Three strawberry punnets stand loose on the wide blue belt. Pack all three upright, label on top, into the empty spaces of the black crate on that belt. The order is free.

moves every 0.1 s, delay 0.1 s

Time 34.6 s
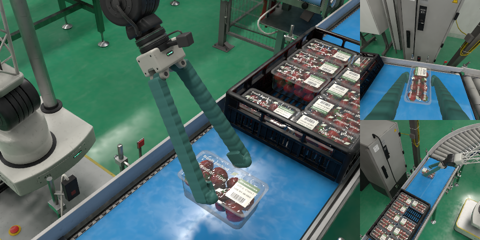C543 R524663383544579458437494423107e374531488

R526488546
R527495549
R527500550
R527500550502499499500
R527500549
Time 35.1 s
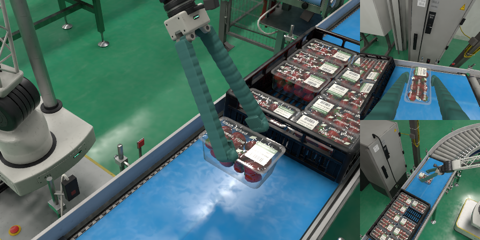C543 R538659408543578456435493424107e378532491

R526500549
R527500549
R527500549501499499500
R527500549
R527499549
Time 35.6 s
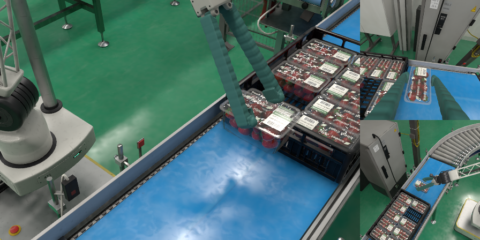C543 R552659434543578455435493424107e387533495

R527500548502499500500
R527500548
R527501549
R527500549501499499500
R527501549
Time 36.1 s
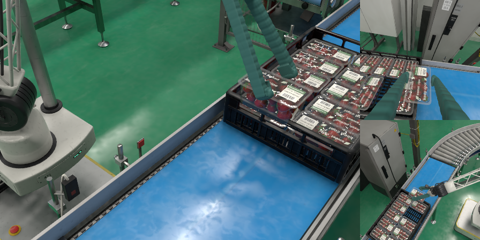C543 R567659461543579456435493425107e401536502

R526501548
R527502548501500499500
R527502547
R524502542
R519500535
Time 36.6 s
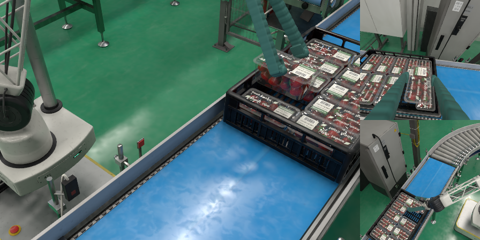C543 R581661486542579455434493425107e416541511

R513500525
R508501515
R504499507
hold
hold
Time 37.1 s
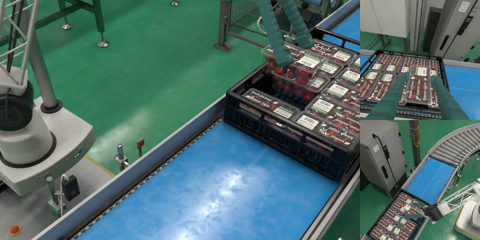C543 R586662496544579456434494425107e420543514

hold
hold
hold
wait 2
R498509499
R497521498
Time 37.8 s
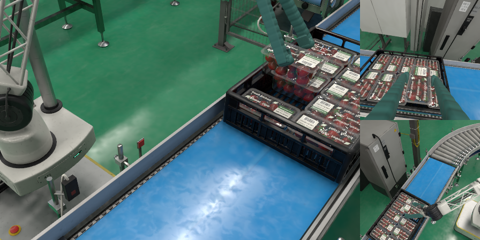C543 R586662496544579456435494425107e420543514

R497534497500499500500
R497539498
R498539499
R498532500
R498527499
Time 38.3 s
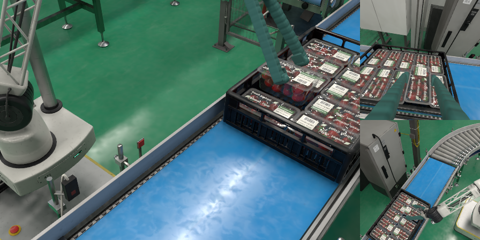C543 R585681495545578456435494424107e425545515

R498522499
R498517499
R499510500500500501514
R499505500500500501508
hold
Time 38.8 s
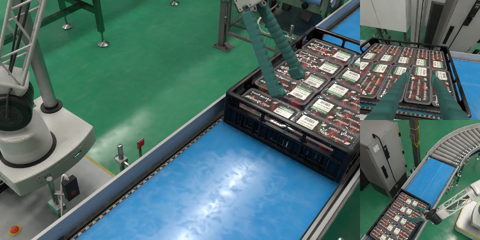C543 R585691494544578456435494424107e428547515

hold
hold
hold
hold
hold
R500486500
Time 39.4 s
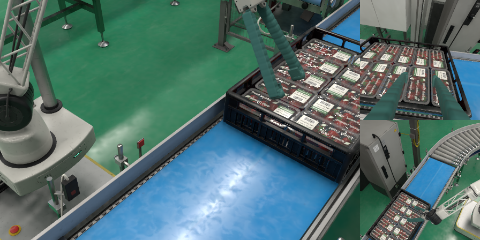C543 R585691495544579456435494424115e428547515

R501472501500500500540
R501456502500500500540
R502450502500500500540
R502449502500500500540
R502456501500500500540
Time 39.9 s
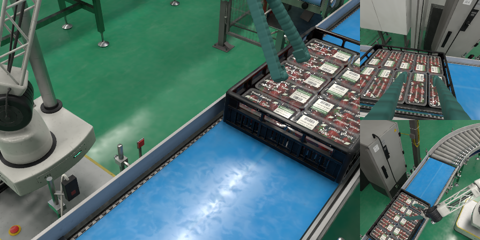C543 R585669495544579457435494424132e421543514

R501470501500501499540
R500481500500501499540
R501492500499500500540
hold
R500499501
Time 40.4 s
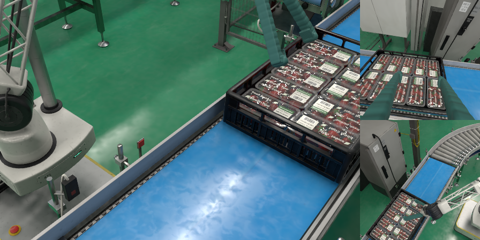C543 R586660496543579457435494424177e419543513

R499499500
hold
hold
hold
hold
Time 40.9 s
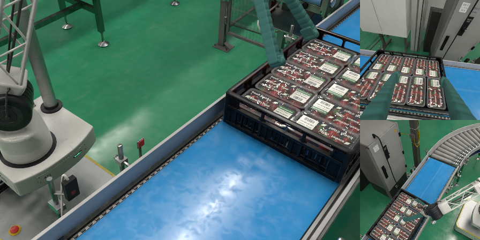C543 R586660496544579456435494424190e419543513

hold
hold
hold
hold
hold
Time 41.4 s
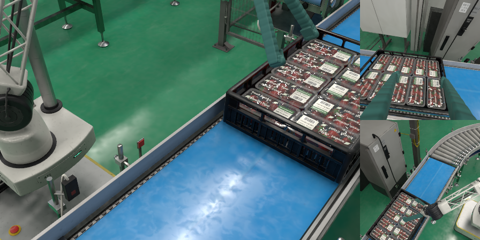C543 R586660496544579456435494424190e419543513

done
